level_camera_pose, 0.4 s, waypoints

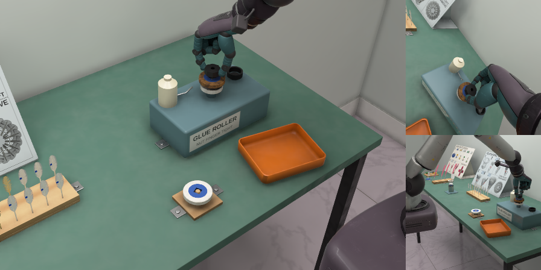R 45 644 935, 0 100 -1, -89 0 46, 17, tips 15 24 124, 15 67 126, 6 45 63, -10 43 56, -22 41 51. Camera 791, 3 66 75, 100 -4 0
R511661484500600499411500546017t500500500i500500500m500500500r500500500l500500500

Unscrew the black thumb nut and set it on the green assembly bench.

R511661484500600499400500503001t500513497i502486496l501499501
